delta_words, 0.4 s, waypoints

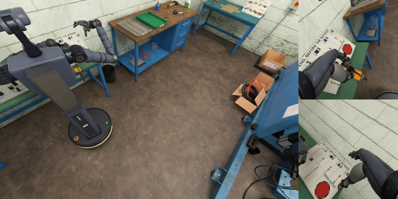R -606 680 1209, -55 82 16, -79 -57 23, 96, tips 15 -12 123, 21 106 124, 4 106 125, -13 107 122, -28 104 102. L -692 834 1033, 15 99 1, 1 0 -100, 28, tips 16 -26 124, 24 -68 126, 6 -68 125, -10 -41 62, -22 -39 57. Base. Camera 1050, 7 83 56, 100 -8 0

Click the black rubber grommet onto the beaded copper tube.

R left 1t500500500 L left 1 up 1 near 1 tipleft 1 close 1t500500500i500503500m500502500r500500503l500500501 B500500500
